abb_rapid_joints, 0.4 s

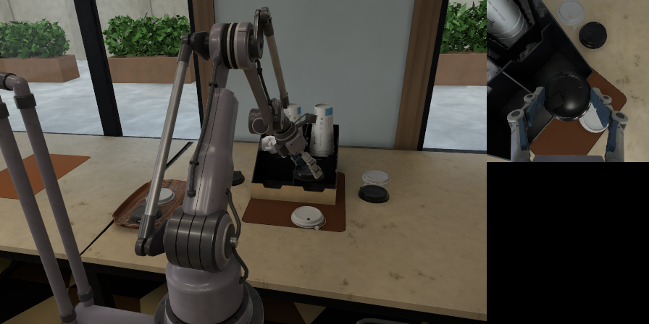R joints 1 43 134 -24 70 -127, 599 -106 115, 33 -40 -86, -76 -65 1, 79. Camera -378 -170 593, 88 24 -42, 24 -97 -5
MoveAbsJ [1.3,43.1,134.0,-24.5,70.1,-127.3], vmax, fine, tool0;
g_MoveTo 78.6;

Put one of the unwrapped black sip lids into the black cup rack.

MoveAbsJ [2.8,47.7,131.5,-23.8,69.3,-129.3], vmax, fine, tool0;
g_MoveTo 72.8;
